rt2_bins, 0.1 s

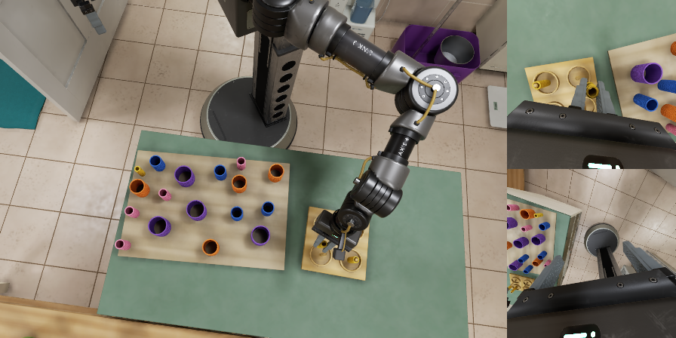R 453 60 427, 0 0 -100, 0 -100 0, 110. L 138 781 138, 32 21 -92, 56 -83 0, 18. Camera 363 748 1101, -14 -25 -96, -91 41 3

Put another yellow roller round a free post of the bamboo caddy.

0 128 128 128 128 128 128 0 126 133 128 128 128 139 234
